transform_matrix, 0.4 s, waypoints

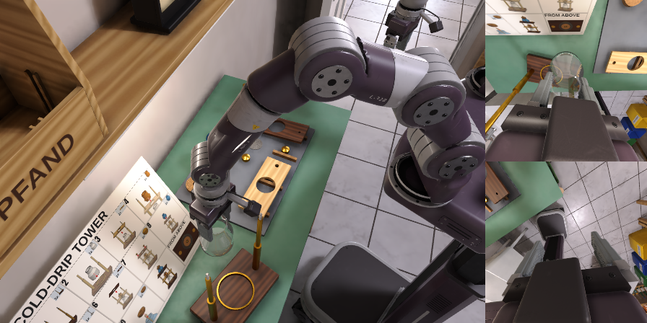R 336 -241 277, 0 0 -100, 0 -100 0, 94. L 349 484 201, 0 0 -100, 12 -99 0, 52. Base. Camera 35 754 959, 41 -46 -79, -74 -67 1
right matrix: 1.000 0.000 -0.002 0.336 0.000 -1.000 0.001 -0.241 -0.002 -0.001 -1.000 0.277; gripper: 0.094
left matrix: 0.992 0.122 0.000 0.349 0.122 -0.992 -0.004 0.484 -0.001 0.004 -1.000 0.201; gripper: 0.052
base: 0.000 0.000 0.000

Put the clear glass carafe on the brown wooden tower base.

right matrix: 1.000 0.000 -0.001 0.336 0.000 -1.000 0.001 -0.240 -0.001 -0.001 -1.000 0.277
left matrix: 0.997 0.072 0.000 0.275 0.072 -0.997 0.002 0.515 0.001 -0.002 -1.000 0.160; gripper: 0.044
